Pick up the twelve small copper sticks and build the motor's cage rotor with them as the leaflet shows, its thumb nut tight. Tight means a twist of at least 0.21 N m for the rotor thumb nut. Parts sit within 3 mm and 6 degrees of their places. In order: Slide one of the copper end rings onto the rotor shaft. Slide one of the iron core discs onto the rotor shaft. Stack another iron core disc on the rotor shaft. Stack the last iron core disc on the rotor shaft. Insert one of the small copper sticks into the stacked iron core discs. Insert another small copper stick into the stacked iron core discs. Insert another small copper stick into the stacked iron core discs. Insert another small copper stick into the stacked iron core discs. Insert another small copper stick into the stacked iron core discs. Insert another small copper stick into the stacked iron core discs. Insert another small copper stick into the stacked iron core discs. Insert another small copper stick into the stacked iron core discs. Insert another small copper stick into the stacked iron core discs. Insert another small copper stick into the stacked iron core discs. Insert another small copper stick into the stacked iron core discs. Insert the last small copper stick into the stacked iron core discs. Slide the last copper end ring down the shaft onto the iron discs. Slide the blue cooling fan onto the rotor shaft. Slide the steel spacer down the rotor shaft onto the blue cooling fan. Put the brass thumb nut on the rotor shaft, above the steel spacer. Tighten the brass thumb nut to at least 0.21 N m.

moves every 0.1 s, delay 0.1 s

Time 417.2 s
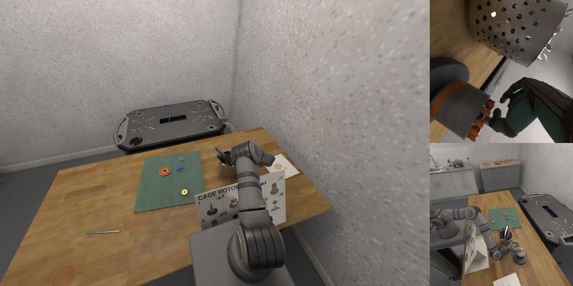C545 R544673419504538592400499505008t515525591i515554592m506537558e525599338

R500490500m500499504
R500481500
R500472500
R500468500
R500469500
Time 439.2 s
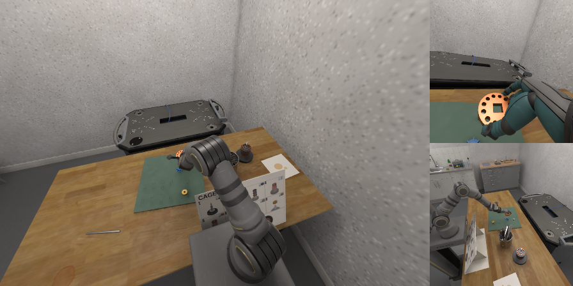C545 R454664390451581532532483593043t513502605i512578605m506538553e500571310

R567463519510494502500t503526498i502476500m500500499
R568465522510493502500
R568467523511492502500
R569470524510492501500
R571474524509492501500
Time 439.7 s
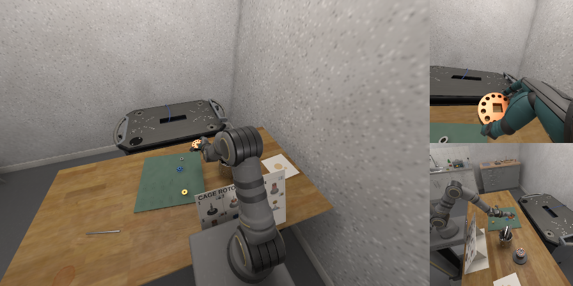C545 R479651398446575538524471592043t514502605i512578606m506538552e519564311

R573479523506492500500
R575485521504492499500
R576493518500493498500e541505503
R577501514497494497500e538508504
R577510510492495496500e535511505
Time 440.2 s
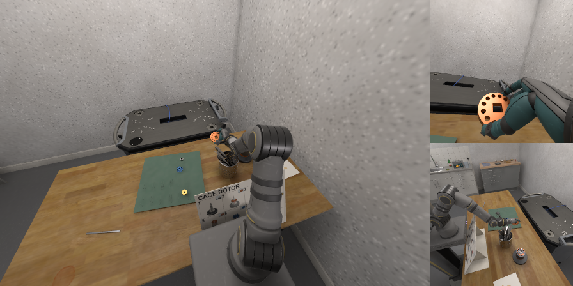C545 R505644411443574535514466593043t514502605i512578606m506538552e534563317

R576516508489497495500
R576520508487498495500
R575521510486500495500
R575521513485501495500
R574520516485502495500
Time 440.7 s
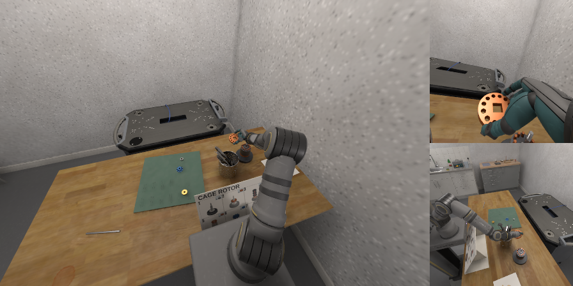C545 R533651415446581522510480598043t514502605i512578606m506538552e545570321

R571519517485503496500
R567517518486504496500
R557514516488504497500
R545510513490503497500
R528506509
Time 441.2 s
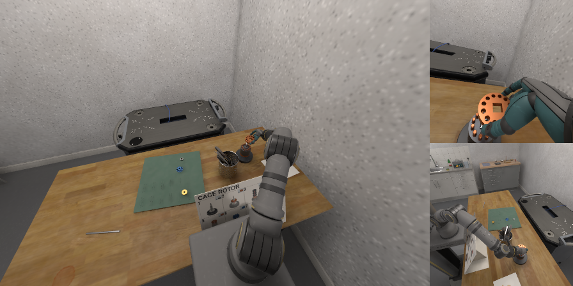C545 R557658421451587509513497599043t514503605i512579606m506538552e548583329

hold
R505501502499501499500
hold
hold
hold
R500498500
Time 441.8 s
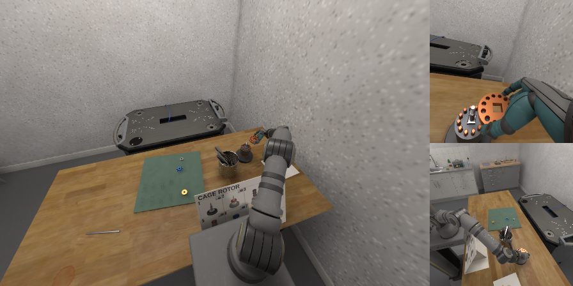C545 R561659423452587507514500599043t514503605i512579606m506538552e549587331

hold
hold
R499498500
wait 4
R490499498
R480499498500499499500
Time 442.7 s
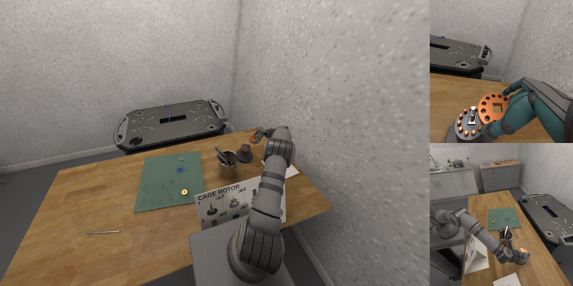C545 R561659423452587507514500599043t514503605i512579606m506538552e549586330

R470500497
R468502497500499498500
R474511497
R482522498
R490530499
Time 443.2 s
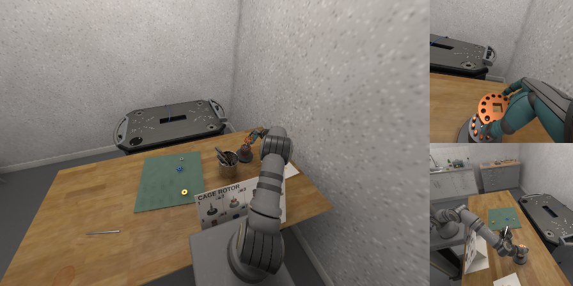C545 R551660422453588507513499599043t514503605i512579606m506538552e544582330

R496532499
R499523499
R500513500
hold
hold
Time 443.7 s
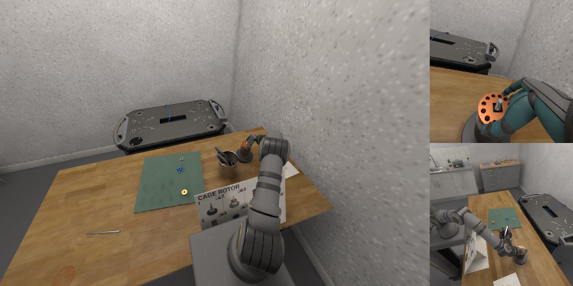C545 R549670421453588506513500599043t514503605i512579606m506538552e545587332

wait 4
R500499499
hold
hold
hold
R500503500
R500507501500500499500
R500509501
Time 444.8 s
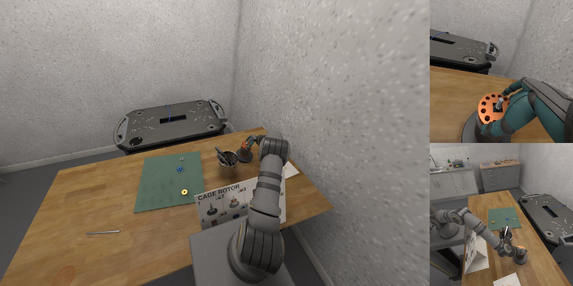C545 R549670421453588506513500599043t514503605i512579606m506538552e545587332

R500508501
R500504500
hold
hold
hold
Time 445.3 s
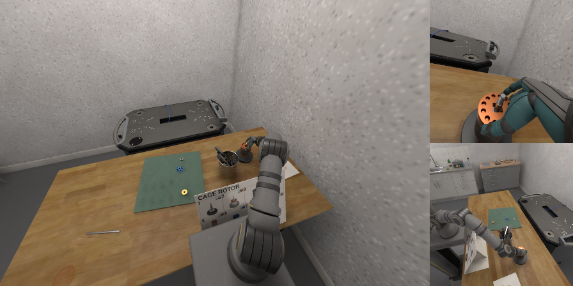C545 R549673422454589506513499599043t514503605i512579606m506538552e546589333

R500504500
R500508500
R500508500
hold
hold
